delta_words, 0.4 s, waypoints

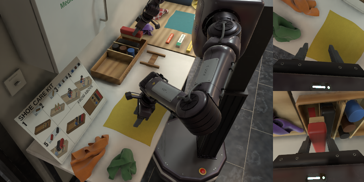R -2 887 1319, -46 86 21, -41 0 -91, 43. L 0 887 634, -34 94 0, 2 0 100, 59. Base. Camera 1781, 0 74 67, 100 0 0

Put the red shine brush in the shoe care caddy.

R right 7 down 7 away 17 tipaway 0 close 8 L right 0 tipaway 0 B500500500
